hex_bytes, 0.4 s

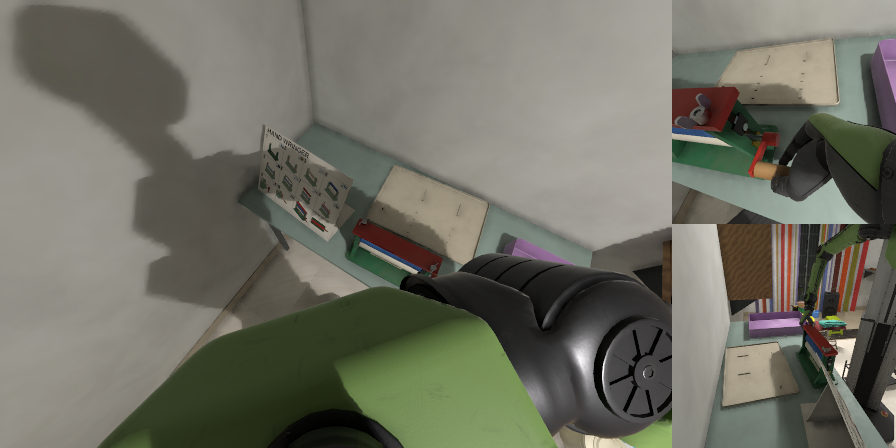R 348 757 112, -71 70 4, 47 43 77, 8, tips 16 30 124, 16 61 125, 7 45 63, -10 43 56. Base. Camera 870, 0 90 44, 100 0 0

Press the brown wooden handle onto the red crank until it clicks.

83E8008317ED80F7EAFFF8068307EB8007D37E4800800800800800800800800800
